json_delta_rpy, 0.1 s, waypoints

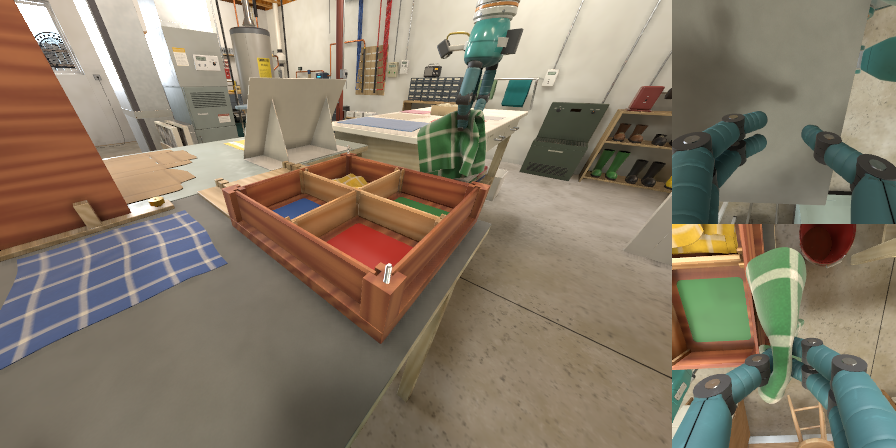R 324 -587 189, 0 0 -100, 2 -100 0, 0, tips 0 -10 147, 12 6 147, -12 6 148. L 299 174 101, 0 0 -100, -100 -2 0, 30, tips 0 24 146, 12 -23 147, -12 -23 147. Base. Head -46 32. Camera 170 -64 250, 59 -61 -53, -72 -70 0

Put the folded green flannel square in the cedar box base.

{"right": {"position": {"x": 0.3, "y": 7.1, "z": -9.0}, "rotation": {"roll": 0.0, "pitch": -0.1, "yaw": -0.1}, "thumb": {"thumb_x": 0.0, "thumb_y": 28.2, "thumb_z": -16.5}, "index": {"index_x": 0.0, "index_y": -21.1, "index_z": -11.2}, "middle": {"middle_x": 0.0, "middle_y": -22.8, "middle_z": -12.6}}, "left": {"position": {"x": 0.1, "y": -0.2, "z": -0.1}, "rotation": {"roll": 0.0, "pitch": 0.0, "yaw": -0.5}, "thumb": {"thumb_x": 0.0, "thumb_y": 0.1, "thumb_z": 0.0}, "index": {"index_x": 0.0, "index_y": -0.3, "index_z": 0.1}, "middle": {"middle_x": 0.0, "middle_y": -1.0, "middle_z": 0.2}}, "base": {"forward": 0.0, "left": 0.1, "turn_left": 0.0}}
